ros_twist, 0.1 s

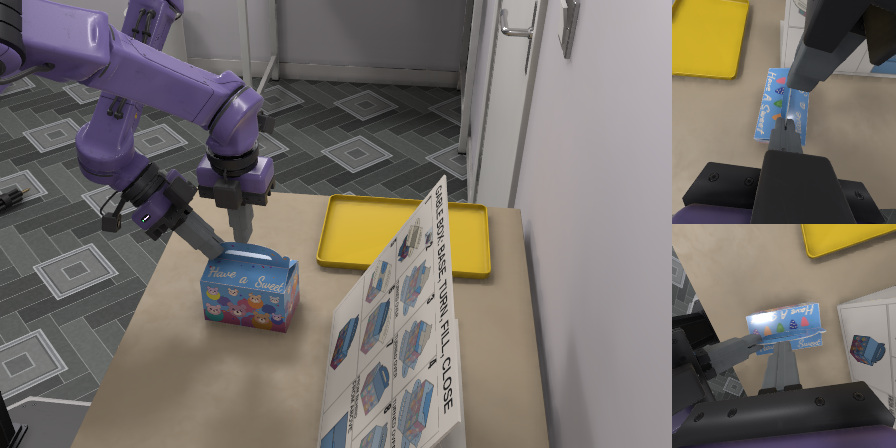R 518 -34 160, 1 9 -100, 99 -10 0, 0. L 467 -21 114, 70 -7 -71, -11 -99 -1, 1. Base. Camera 761 -916 837, -10 80 -59, 99 12 0

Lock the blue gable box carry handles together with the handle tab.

right_twist: {linear: {x: 0.010, y: 0.055, z: -0.022}, angular: {x: -0.11, y: 0.04, z: 0.00}}
right_gripper: {position: 0.000}
left_twist: {linear: {x: 0.000, y: 0.000, z: 0.000}, angular: {x: 0.00, y: 0.00, z: 0.00}}
left_gripper: {position: 0.000}
cmd_vel: {linear: {x: 0.000, y: 0.000}, angular: {z: 0.00}}
